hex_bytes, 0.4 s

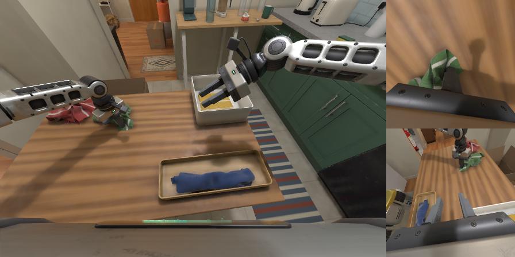R 36 273 313, -81 58 -11, -13 0 99, 38. L -331 475 363, 0 100 1, -57 1 -82, 0. Base. Head 0 54. Camera 1339, 0 81 58, 100 0 0

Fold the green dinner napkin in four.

800800800800800800A677FD8FF7FF800800800FFF800800800800800
